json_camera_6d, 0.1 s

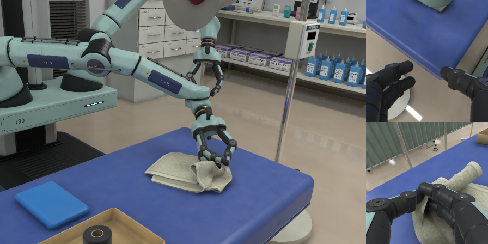R 112 119 1135, 22 74 -63, -97 21 -10, 0, tips 0 -15 175, 15 -5 173, -15 7 176. L 86 -128 1498, -9 98 -20, -100 -9 1, 45, tips 0 34 176, 15 -33 178, -15 -33 178. Camera 569, 7 -93 -36
{"right": {"position": [0.112, 0.119, 1.135], "rotation": [-0.060, -0.639, -0.767, -0.973, 0.208, -0.098], "gripper": 0.000, "thumb": [0.000, -0.015, 0.175], "index": [0.015, -0.005, 0.173], "middle": [-0.015, 0.007, 0.176]}, "left": {"position": [0.086, -0.128, 1.498], "rotation": [0.012, -0.203, -0.979, -0.996, -0.089, 0.006], "gripper": 0.045, "thumb": [0.000, 0.034, 0.176], "index": [0.015, -0.033, 0.178], "middle": [-0.015, -0.033, 0.178]}}

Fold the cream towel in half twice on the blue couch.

{"right": {"position": [0.115, 0.121, 1.136], "rotation": [-0.060, -0.633, -0.772, -0.971, 0.217, -0.103], "gripper": 0.000, "thumb": [0.000, 0.007, 0.164], "index": [0.015, -0.014, 0.168], "middle": [-0.015, -0.012, 0.167]}, "left": {"position": [0.086, -0.128, 1.498], "rotation": [0.013, -0.204, -0.979, -0.996, -0.090, 0.006], "gripper": 0.045, "thumb": [0.000, 0.035, 0.176], "index": [0.015, -0.033, 0.178], "middle": [-0.015, -0.033, 0.178]}}
